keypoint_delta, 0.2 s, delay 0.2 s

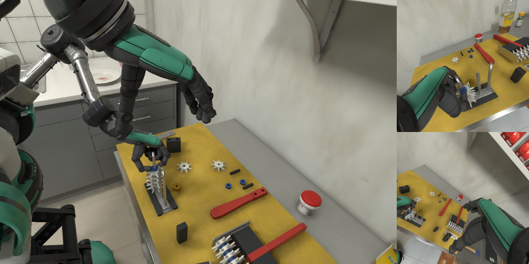R -44 178 275, 0 100 0, 87 0 49, 96, tips 15 -12 123, 21 106 124, 4 106 125, -13 107 122, -28 104 102. L -101 475 448, 18 93 -33, -87 0 -48, 6, tips 18 -32 107, 18 -61 108, 6 -44 67, -10 -42 59, -22 -40 54. Base. Camera 613, 3 59 81, 100 -6 0

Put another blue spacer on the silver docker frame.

R500500500 L500487503495501497503501501t500502500i500499499m500500499r500500500l501500500 B500500500
